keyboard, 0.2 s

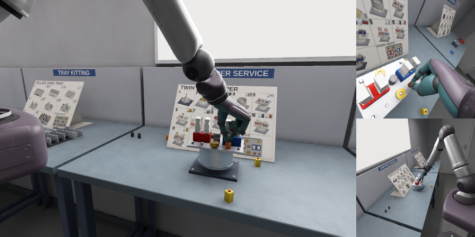R 152 180 528, -3 98 17, 99 0 15, 0, tips 15 40 123, 17 52 125, 6 43 70, -10 40 61, -21 40 55. Base. Camera 311, 0 23 97, 100 -1 0

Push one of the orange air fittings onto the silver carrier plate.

> r2 z9 thumb 0 -5 1 index 0 6 1 middle 0 0 1 ring 0 0 2
